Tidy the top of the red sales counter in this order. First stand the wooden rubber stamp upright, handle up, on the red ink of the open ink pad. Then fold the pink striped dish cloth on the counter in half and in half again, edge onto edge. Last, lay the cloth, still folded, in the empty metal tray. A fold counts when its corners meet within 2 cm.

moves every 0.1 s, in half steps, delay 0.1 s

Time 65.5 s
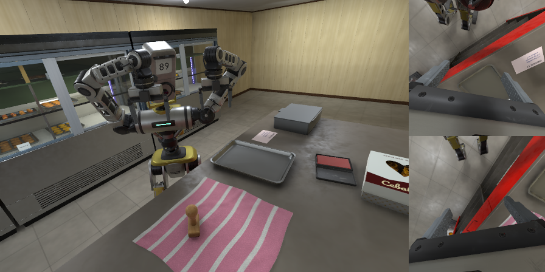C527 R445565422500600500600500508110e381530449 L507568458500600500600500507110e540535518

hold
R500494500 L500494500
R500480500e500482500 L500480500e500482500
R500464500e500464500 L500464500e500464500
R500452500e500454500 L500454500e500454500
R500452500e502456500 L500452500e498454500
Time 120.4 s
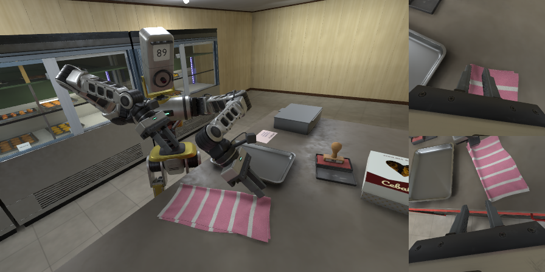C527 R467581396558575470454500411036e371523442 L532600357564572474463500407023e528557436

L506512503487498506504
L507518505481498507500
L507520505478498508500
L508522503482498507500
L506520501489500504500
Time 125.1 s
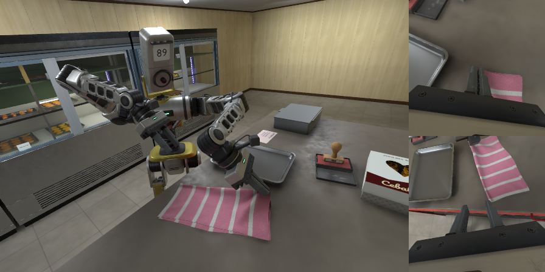C527 R467581396558575470454500411036e371523442 L535600357567572481465508407002e526558434

hold
hold
L503514507491500503500
L506530513485500505500e541500522
L507536518487500506500
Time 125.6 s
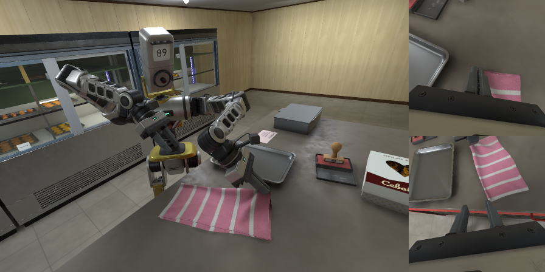C527 R466581395558575470454500411036e371523442 L536601358566572478465504406002e527558435

L505532517495500503512
L502520513
L503508509500500500512
L504500511
L506498513500500500508
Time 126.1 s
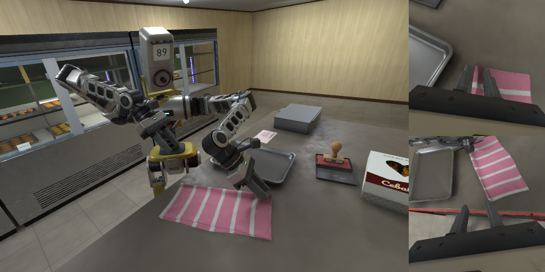C527 R467581395558575470454500411036e371522442 L537606361565572475465499407026e534559439

L507494516
L505486517502502500505
L501462514500512498500
L496444509499524496500
L487450504497532495500
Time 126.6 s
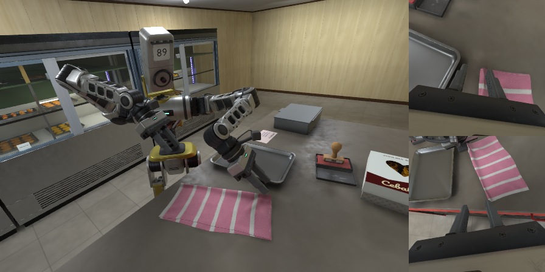C527 R467581395558576470454500411036e371522442 L538600365564571471459500409039e538557443

L478468500498536498504
L472482497498536498500
L469486494496538497500
L466486496496538497500
L464486496496538497503
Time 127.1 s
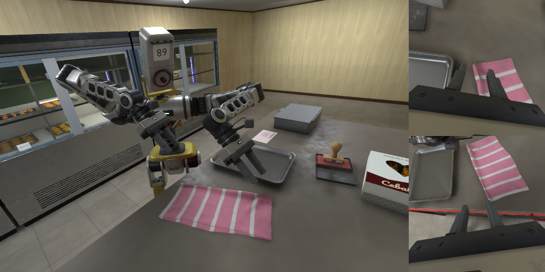C527 R467581396558575470454500411036e371522442 L531593365552569450431499427043e545554450

L462490495498538498500e516496521
L462492497498538498500e516498521
L462492499496538497500e518502522
L462492499496538499500e518506522
L462494499496538499500e518506522
